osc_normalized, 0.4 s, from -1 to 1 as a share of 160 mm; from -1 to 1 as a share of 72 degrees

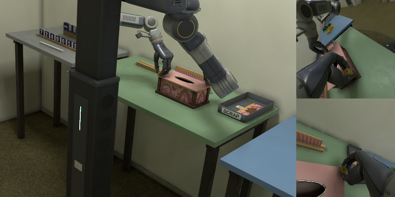R 510 -107 111, 0 1 -100, 92 -38 0, 17, tips 10 30 123, 24 63 125, 6 61 125, -10 42 57, -22 42 51. L 405 113 112, 0 -1 -100, 5 100 -1, 19, tips 15 -29 124, 24 -62 125, 6 -63 125, -10 -43 56, -22 -42 51. Base. Camera -1059 -1070 764, 70 60 -39, 68 -73 10

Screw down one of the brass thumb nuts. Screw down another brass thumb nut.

[-0.001, -0.002, -0.002, 0.000, 0.000, 0.000, 0.97, 0.006, 0.001, 0.000, -0.003, -0.007, -0.001, 0.000, 0.000, 0.000, 0.000, 0.000, 0.000, 0.000, 0.000, 0.000, 0.002, 0.003, -0.005, 0.000, 0.001, -0.337, 0.92, 0.000, 0.000, 0.000, 0.000, 0.000, 0.000, 0.000, 0.000, 0.000, 0.000, 0.000, 0.000, 0.000, 0.000, 0.000, 0.000, 0.000, 0.000]
